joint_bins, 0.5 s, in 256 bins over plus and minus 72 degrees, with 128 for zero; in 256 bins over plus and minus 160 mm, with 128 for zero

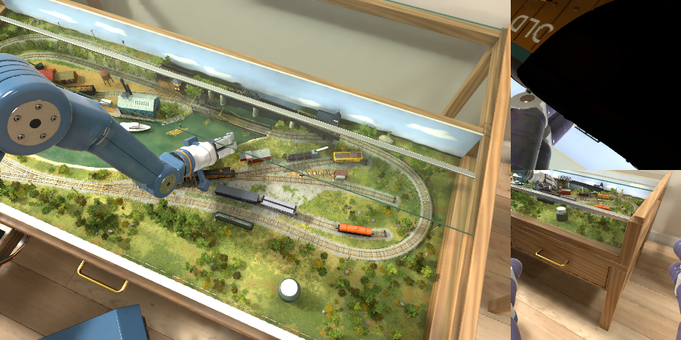R joints 102 39 55 63 -89 -55, 619 -341 167, 32 92 -22, 94 -30 14, 126, tips 0 -75 146, 12 74 147, -12 74 147. L joints 103 27 88 7 47 -61, 651 487 15, 75 42 -51, -66 56 -51, 0, tips 0 6 145, 12 -6 147, -12 -4 146. Torso joints 355. Camera 539 4 796, 17 43 -89, 93 -38 -1

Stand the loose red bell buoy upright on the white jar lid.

128 128 128 128 128 128 255 128 128 128 128 128 128 128 128 128 138 133 147 127 137 122 0 128 128 128 128 128 128 128 128 128 128
